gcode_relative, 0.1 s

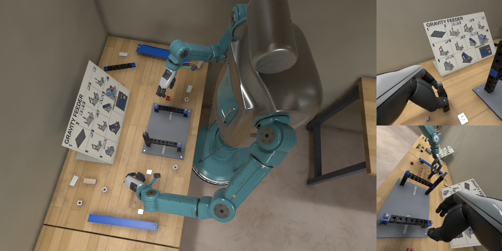R 359 -145 199, 0 0 -100, 72 70 0, 41, tips 15 18 124, 21 75 125, 4 75 125. L 532 225 98, -14 -48 -87, -96 28 0, 7, tips 15 -31 124, 15 -62 125, 7 -45 64. Base. Camera 382 450 1282, -9 -35 -93, -99 12 5

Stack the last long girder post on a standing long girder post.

T1 G91 G1 X0.0 Y0.0 Z0.0 A0.0 B0.0 C0.0 S41.2
T2 G91 G1 X0.1 Y0.3 Z8.0 A0.0 B0.0 C0.0 S0.0
